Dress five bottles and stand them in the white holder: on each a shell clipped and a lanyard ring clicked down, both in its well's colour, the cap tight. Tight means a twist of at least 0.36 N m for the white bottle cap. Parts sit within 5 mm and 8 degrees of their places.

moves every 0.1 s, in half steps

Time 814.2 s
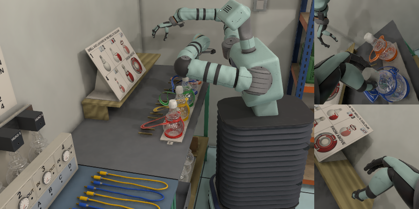C528 R502637728466594498406466493057t513504605i520574606m505574605e612609727 L547660655489599504524507403029t512482604i520440606m505440605e529623562

Lt502483496
Lt502482496
Lt502481495
hold
Lm499509497
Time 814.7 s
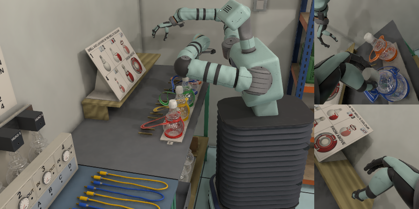C528 R502637728466594498406466493057t513504605i520574606m505574605e612609727 L547660655489599504524507403029t512483605i521441605m506441605e529623562

Lt503480495i498511498
L502496498
L502492498t503479494i498512497
L502490498m500510497
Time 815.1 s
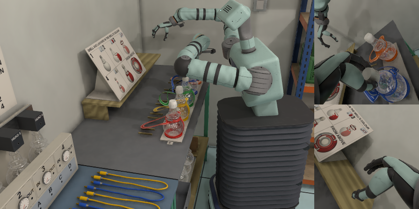C528 R502637728466594498406466493057t513504605i520574606m505574605e612609727 L547659655489599504524507403029t513482605i521440606m505441605e529623562

L500490500500500496500t502478494
L496492502498500494500
L494494502497500492500m500510496
L494496502497500490500t502477493
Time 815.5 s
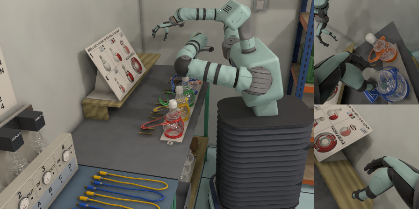C528 R502637728466594498406466493057t513504605i520574606m505574605e612609727 L545659656494600502524504403029t513483605i521441606m505442605e529623562

L494496504497500490500
L494496504497500492500
L498498500498500496500
hold
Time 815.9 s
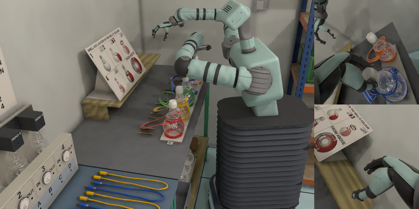C528 R502637728466594498406466493057t513504605i520574606m505574605e612609727 L544659657500600500524500403029t513482604i521441606m505441605e529624563

L502496498500500500500
hold
hold
L500498496
L500500496
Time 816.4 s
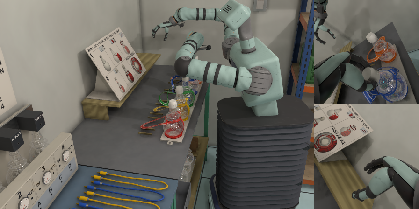C528 R502637728466594498406466493057t513504605i520574606m505574605e612609727 L544659657500600500524500403029t513482604i521441606m505441605e529624563

L500502496
L502502496
L502502498
L502502498
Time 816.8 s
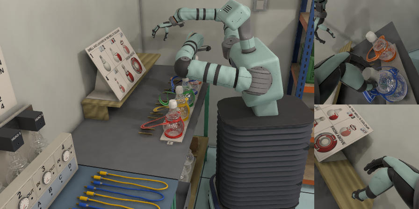C528 R502637728466594498406466493057t513504605i520574606m505574605e612609727 L544660657500600500524500403029t513482604i521441606m505441605e529624563

hold
hold
hold
L502496498t501488498i499507499m500505499
L502494498t501500500i500501500m500501500
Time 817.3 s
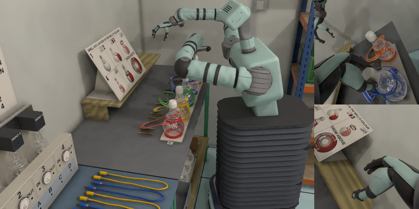C528 R502637728466594498406466493057t513504605i520574606m505574605e612609727 L544660657500600500524500403029t513483605i521440606m506441605e529625563

Lt500501500i500499500m500499500
Lt500501500i500498500m500498500
Lt500501500i500497500m500498500
Lt500502500i500497500m500497500
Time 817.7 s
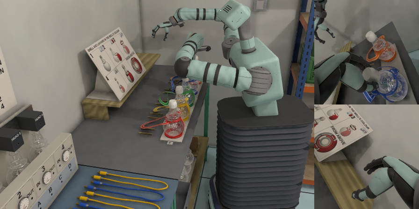C528 R502637728466594498406466493057t513504605i520574606m505574605e612609727 L544660657500600500524500403034t513485605i521438606m506439606e529624563

L502494498t500507500i500492500m500492500
L502488498t500512500i499488500m500487500
L502478498t500510500
L502466498t500506500
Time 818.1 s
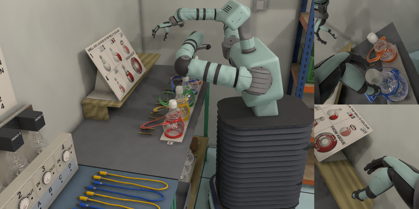C528 R502637728466594498406466493057t513504605i520574606m505574605e612609727 L544658657500600500524500403054t513494605i520427606m506428606e529623563

L502458498
L502456498
L502458496
L502464496
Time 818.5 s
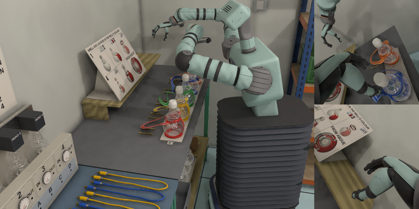C528 R502637728466594498406466493057t513504605i520574606m505574605e612609727 L544648657500600500524500403058t513497605i520425606m506426606e530617563

L502478498
hold
L502496498
hold
L502492496t500504500i500496500m500495500
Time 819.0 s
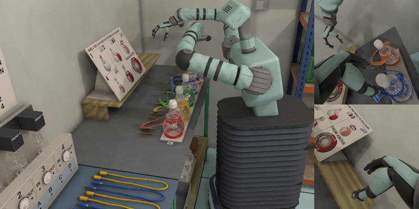C528 R502637728466594498406466493057t513504605i520574606m505574605e612609727 L544646657500600500524500403058t513497605i520425606m506426606e531616563

L502466492506502498500t500505500i500494500m500494500
L499440480512504497500
L490452439525504492500
L480476397533502486500t500501500
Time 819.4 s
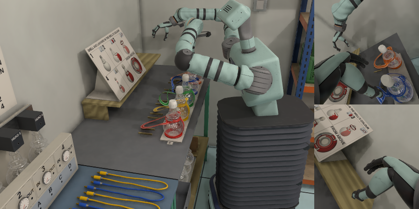C528 R502637728466594497406466493057t513504605i520574606m505574605e612609727 L543638654502600507522507403068t513501605i520420606m506420606e528616554

L472496372533494484500e475584352
L470506364527488482500e496586347
L472510364521486481500e519576349
L472510366519482481500e541568350
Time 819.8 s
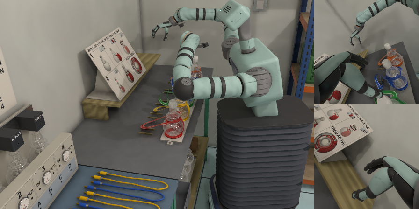C528 R502637727466594498406466493057t513504605i520574606m505574605e612609727 L536638623513593534532528410069t513502605i520420606m506420606e527633520

L472510366519478479500e561560354
L472510364517476479500e581552361
L470508364515476479500
L470504364515474479500
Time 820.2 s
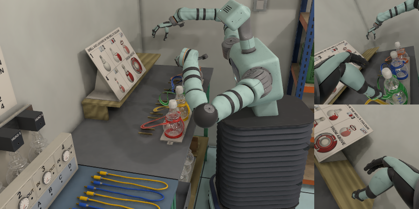C528 R502636727466594497406466493057t513504605i520574606m505574605e612609727 L530640593519584550552535422069t513502605i520420606m506420606e545645488

L472504364513470477500
L474502364511468477500e626506416
L476500364511468479500e622502436
L478500366511466479500e615500453
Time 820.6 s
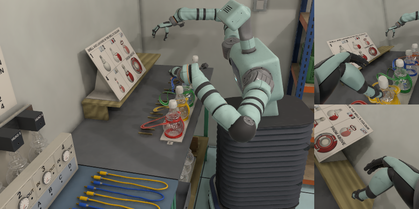C528 R502636727466594497406466493057t513504605i520574606m505574605e612610727 L524640564518575564574532441069t513502605i520420606m506420606e573646469

L482500373507466478500e600506468
L486502379505466480500
L489502389503468484500
L492502401501470486500
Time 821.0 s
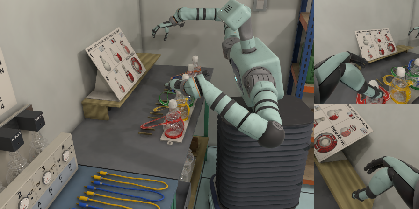C528 R502636727466594498406466493057t513504605i520574606m505574605e612609727 L520640540511569571589524462069t513502605i520420606m506420606e593649464

L495504414497472488500
L499504428493474490500
L501502448490478493500
L504502466488482495500
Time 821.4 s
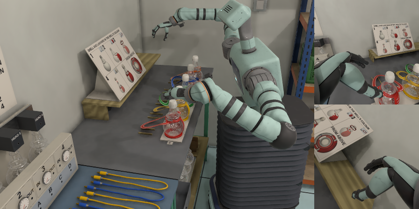C528 R502636727466594498406466493057t513504605i520574606m505574605e611609727 L519641523502571571597516481069t513502605i520420606m506420606e601649463

L503500484492488498500
hold
L502498498
hold
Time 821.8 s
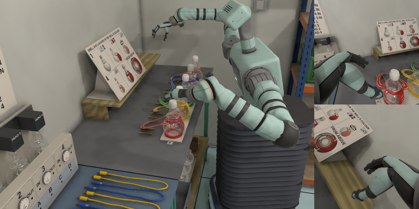C528 R502636727466594498406466493057t513504605i520574606m505574605e611609727 L519642520498574568598514487069t513502605i520420606m506420606e603648463

hold
hold
hold
hold
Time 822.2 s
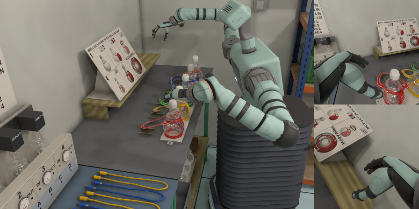C528 R502636727466594498406466493057t513504605i520574606m505574605e611609727 L519642520498574568598514487069t513502605i520420606m506420606e603648463

hold
hold
hold
